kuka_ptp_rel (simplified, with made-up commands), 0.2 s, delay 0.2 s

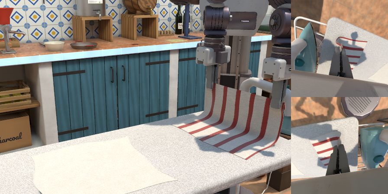R joints 105 11 -114 112 -66 6 139, 438 -44 975, 1 -1 -100, -77 64 -1, 3. L joints 104 18 -119 81 -65 14 24, 588 138 976, 5 -2 -100, 77 -63 5, 3. Torso joints 785. Camera 1465 15 1269, -92 -25 -30, -26 97 0

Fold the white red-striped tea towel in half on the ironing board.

R: PTP_REL {A1 -2.24, A2 0.86, A3 -2.82, A4 -4.08, A5 2.34, A6 -1.12, A7 -4.84}
R: GRIP(4.6)
L: PTP_REL {A1 -3.19, A2 -1.86, A3 -0.29, A4 -3.78, A5 2.96, A6 -2.53, A7 -0.52}
L: GRIP(4.1)
SET_torso({t1 -1.3})
